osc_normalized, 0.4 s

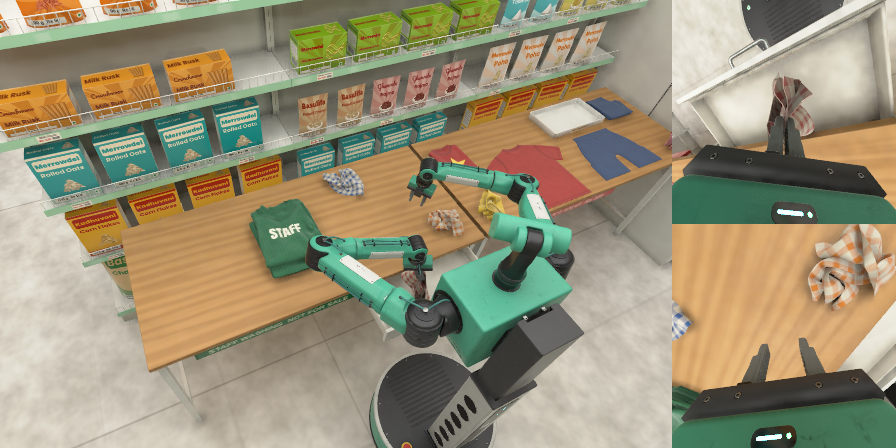R 675 -171 964, 9 0 -100, -82 -57 -7, 43. L 371 -7 897, -7 -24 -97, 54 80 -24, 4. Base. Camera -303 758 2359, 56 -30 -77, -43 -90 4

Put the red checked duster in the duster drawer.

[-0.001, 0.002, 0.001, 0.000, 0.000, 0.000, 0.21, 0.011, -0.027, -0.052, -0.138, 0.069, 0.316, 0.99, 0.000, 0.000, 0.000]
